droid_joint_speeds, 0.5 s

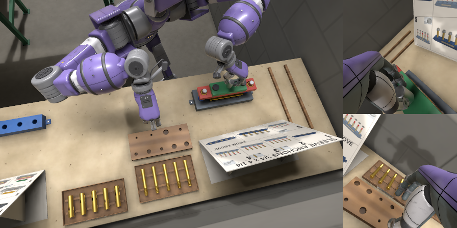R joints 154 65 -88 128 -98 100 -101, 452 -243 205, 0 0 -100, 94 -35 0, 46, tips 15 17 124, 24 77 125, 6 78 125, -10 41 66. L joints 163 26 -112 111 93 -99 127, 494 115 158, 0 0 -100, -62 -79 0, 18, tips 15 -29 124, 24 -62 125, 6 -62 125, -10 -41 57. Torso joints 324. Base. Camera 657 -340 920, -23 21 -95, 56 82 4

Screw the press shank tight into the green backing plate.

[0.01, 0.00, 0.01, 0.00, 0.01, 0.01, -0.01, 0.52, 0.000, 0.000, 0.000, 0.000, 0.000, 0.000, 0.000, 0.000, 0.000, 0.000, 0.000, 0.000, -0.32, 0.50, 0.45, 0.33, -0.46, 0.30, -1.16, 0.97, 0.000, 0.000, 0.000, 0.000, 0.000, 0.000, 0.000, 0.000, 0.000, 0.000, 0.000, 0.000, -0.003, 0.000, 0.000, 0.000]
